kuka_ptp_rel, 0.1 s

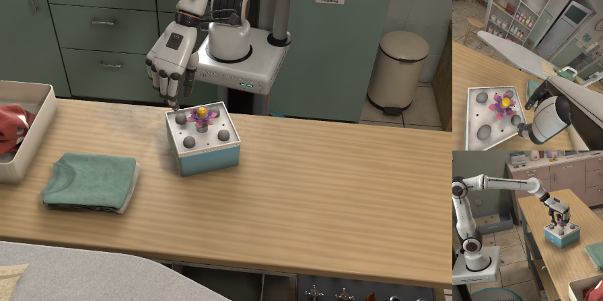R joints -7 -5 108 -27 49 11, 609 46 165, 0 -1 -100, 99 -16 0, 22, tips 21 36 177, 22 96 178, 8 62 105, -14 57 94, -30 56 85. Torso joints 397. Camera 1607 500 1087, -66 -22 -72, -32 95 1

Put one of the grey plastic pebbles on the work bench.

PTP_REL {A1 -0.12, A2 0.52, A3 1.34, A4 -0.35, A5 -2.03, A6 1.84}
